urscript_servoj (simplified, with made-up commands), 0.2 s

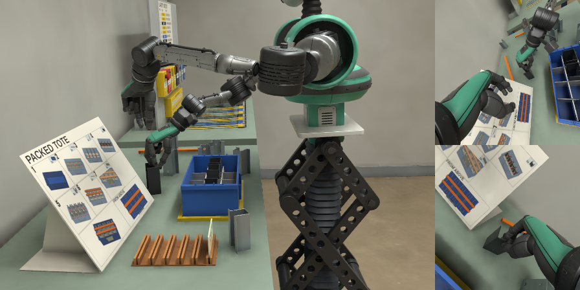R joints 55 18 -76 94 17 -69 62, 504 69 88, 13 4 -99, 95 27 14, 0, tips 15 40 124, 24 51 126, 7 52 125, -10 40 64, -21 39 58. L joints 80 71 -71 99 108 -67 -35, 484 265 263, 0 0 -100, -51 86 -1, 24, tips 15 -27 124, 24 -67 125, 6 -66 125, -10 -40 66, -22 -39 59. Torso joints 357. Base. Camera 215 1448 507, 7 -97 -25, -100 -6 -4
right: servoj([0.9669, 0.3122, -1.3351, 1.6470, 0.2998, -1.2055, 1.0830])
right: rq_move(255)
right: set_thumb([0.015, 0.040, 0.124])
right: set_index([0.024, 0.051, 0.126])
right: set_middle([0.007, 0.052, 0.125])
right: set_ring([-0.010, 0.040, 0.064])
right: set_little([-0.021, 0.039, 0.058])
left: servoj([1.3885, 1.2330, -1.2380, 1.7284, 1.8784, -1.1611, -0.6112])
left: rq_move(191)
left: set_thumb([0.015, -0.027, 0.124])
left: set_index([0.024, -0.067, 0.125])
left: set_middle([0.006, -0.066, 0.125])
left: set_ring([-0.010, -0.040, 0.066])
left: set_little([-0.022, -0.039, 0.059])
set_torso([0.357])
set_base([0.000, 0.000, 0.0000])

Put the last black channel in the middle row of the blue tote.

right: servoj([0.9720, 0.3131, -1.3303, 1.6541, 0.3058, -1.2137, 1.0796])
right: set_thumb([0.021, 0.077, 0.101])
right: set_index([0.018, 0.029, 0.115])
right: set_middle([0.004, 0.034, 0.113])
right: set_ring([-0.010, 0.040, 0.061])
right: set_little([-0.020, 0.039, 0.056])
left: set_ring([-0.010, -0.040, 0.065])
left: set_little([-0.021, -0.039, 0.060])
set_base([0.000, 0.000, 0.0001])
